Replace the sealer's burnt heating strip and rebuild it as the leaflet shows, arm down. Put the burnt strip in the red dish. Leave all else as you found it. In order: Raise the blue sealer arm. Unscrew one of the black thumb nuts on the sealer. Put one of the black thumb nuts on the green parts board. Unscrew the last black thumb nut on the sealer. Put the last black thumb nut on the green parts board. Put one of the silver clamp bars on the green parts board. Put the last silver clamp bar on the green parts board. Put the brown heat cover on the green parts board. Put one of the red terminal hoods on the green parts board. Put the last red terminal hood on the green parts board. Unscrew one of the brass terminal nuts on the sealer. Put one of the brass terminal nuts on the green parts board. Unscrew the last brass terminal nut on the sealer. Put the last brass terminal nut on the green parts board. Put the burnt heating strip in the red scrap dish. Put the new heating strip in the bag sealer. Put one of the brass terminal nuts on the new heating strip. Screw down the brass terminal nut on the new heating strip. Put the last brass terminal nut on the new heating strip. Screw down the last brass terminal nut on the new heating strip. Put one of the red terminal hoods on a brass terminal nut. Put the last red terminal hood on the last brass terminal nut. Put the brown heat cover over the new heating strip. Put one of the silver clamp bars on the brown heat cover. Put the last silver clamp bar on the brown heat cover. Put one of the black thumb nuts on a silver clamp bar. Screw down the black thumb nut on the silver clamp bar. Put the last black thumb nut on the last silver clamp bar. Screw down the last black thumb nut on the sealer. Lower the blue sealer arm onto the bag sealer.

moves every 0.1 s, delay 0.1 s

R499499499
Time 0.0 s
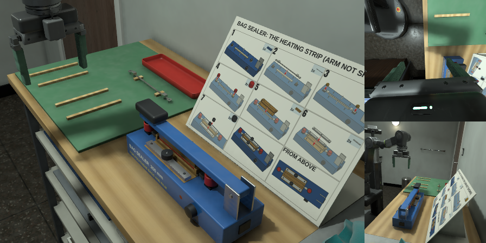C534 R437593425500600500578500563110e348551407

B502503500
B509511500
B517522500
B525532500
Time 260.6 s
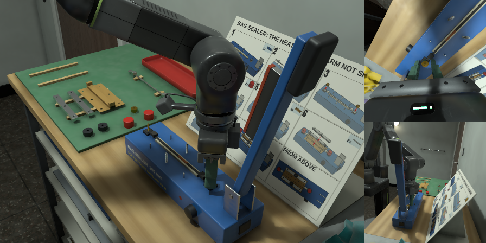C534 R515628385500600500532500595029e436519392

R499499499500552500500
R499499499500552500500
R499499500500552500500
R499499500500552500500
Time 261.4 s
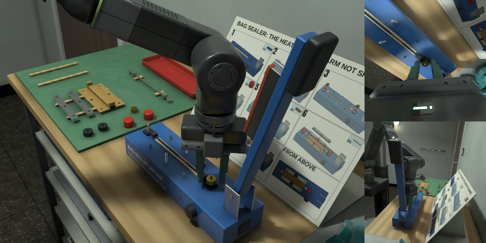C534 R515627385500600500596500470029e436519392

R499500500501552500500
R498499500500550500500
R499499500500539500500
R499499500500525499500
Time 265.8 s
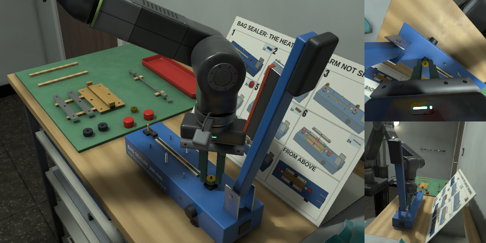C534 R515628385500600500402500518017e436519392

R499498500500497500500
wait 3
R498499500500500500514
R498499500500500500512
hold
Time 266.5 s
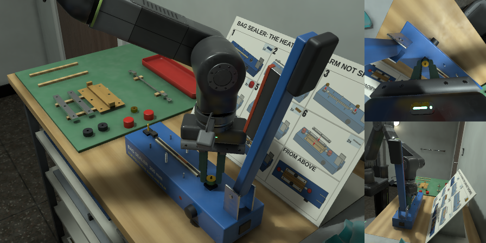C534 R515628385500600500401500515017e436519392

hold
hold
hold
R499500500500502500500
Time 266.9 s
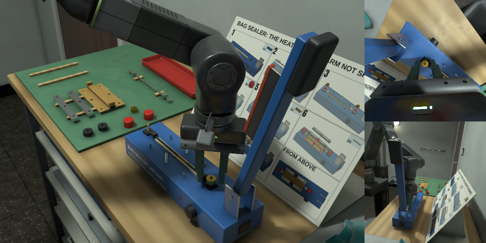C534 R514627385500600500401500515029e436519392

R499500500500510500500
R499499500500520500500
R499499500500534500500
R499499500500546500500
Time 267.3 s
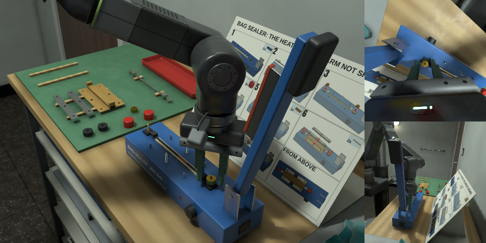C534 R514628385500600500410500543029e436519392

R499499500500551500500
R499499500500552500500
R499499500500552500500
R499499500500552499500
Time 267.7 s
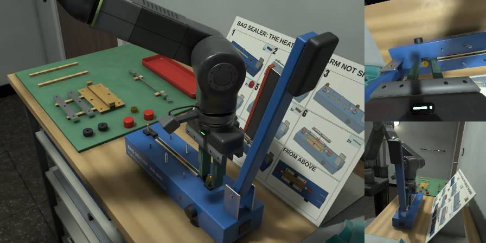C534 R514628385500600500465500594029e436519392

R499499500500552499500
R499499500501553500500
R499499500501553500500
R499499499500552500500
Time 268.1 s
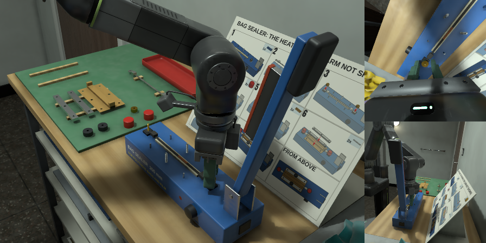C534 R515628385500600500541500591029e436519392

R499499500500552500500
R499500500500552500500
R499500500500552500500
R499499500500552500500
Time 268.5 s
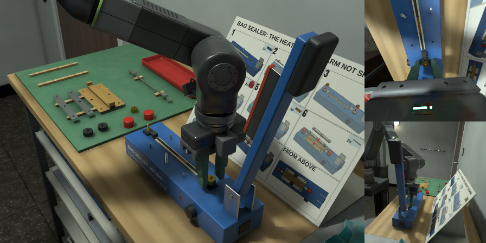C534 R515628385500600500593500537029e436519392

R499499500500552499500
R499499500500552499500
R499499500501552500500
R499499500501552500500
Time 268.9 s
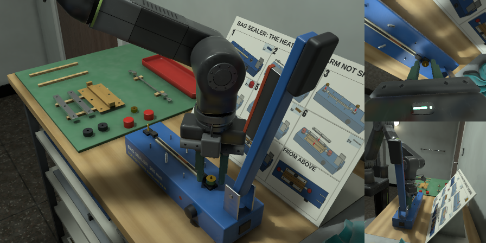C534 R515628385500600500592500461029e436519392

R499499500500552500500
R499499500500550500500
R499499500500539500500
R499499500500525500500
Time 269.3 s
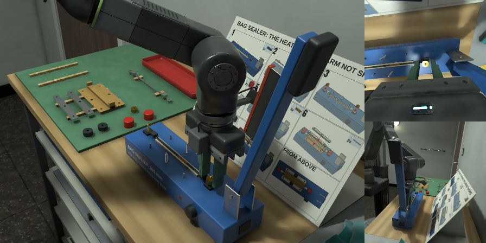C534 R515628385500600500546500411029e436519392

R499499500500512500500
hold
hold
R499499500500500499471
hold
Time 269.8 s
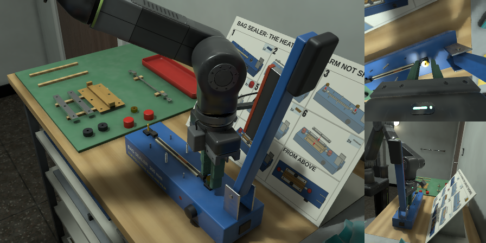C534 R515628385500600500536500407029e436519392

hold
hold
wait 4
R498498500
R498497500500498500500
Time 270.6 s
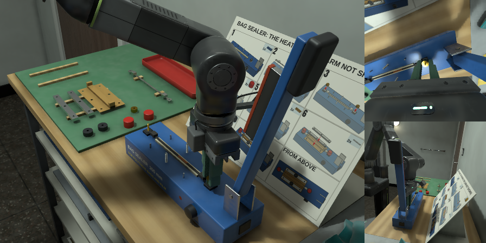C534 R515628385501600500536500407017e436519392

R498497500500490500500
R498497500500480500500
R498497500499466500500
R498497500499454500500
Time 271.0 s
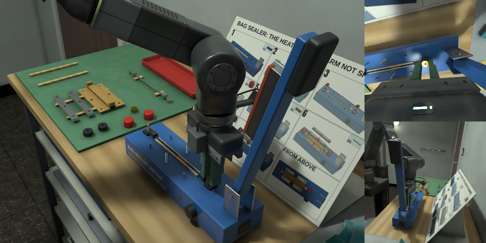C534 R515627385501600500561500421017e436519392

R498497500500449500500
R498498500500448500500
R498498500500447500500
R498498500499447500500
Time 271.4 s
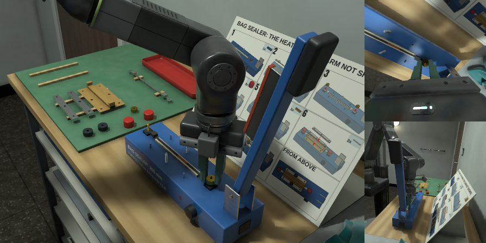C534 R515627385501600500599499485017e436519392

R498498500499448500500
R499498500500448500500
R499498500500448500500
R499498500500448500500
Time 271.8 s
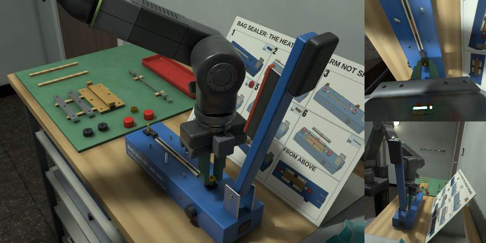C534 R515627385501600500581499558017e436519392

R498498500499448500500
R498498500499448500500
R498498500499448500500
R498498500500448500500
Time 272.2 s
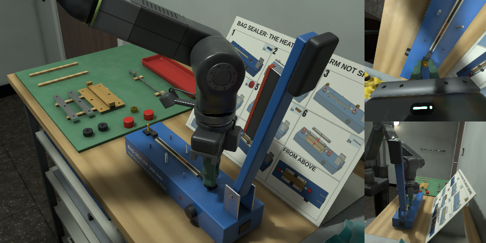C534 R515627385501600500518500598017e436518392

R498498500499448501500
R498498500499449500500
R498498500500449500500
R498498500500448500500
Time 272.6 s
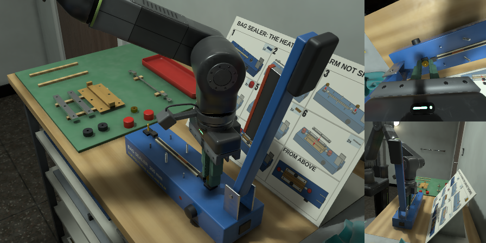C534 R515627385501600500445500583017e436518392

R498498500499448500500
R498498500499451500500
R498498500500462500500
R498498500500475500500
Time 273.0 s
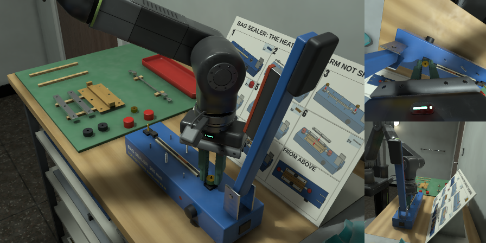C534 R515627385501600500404500530017e436519392

R498498500500486500500
R498498500500492500500
hold
hold
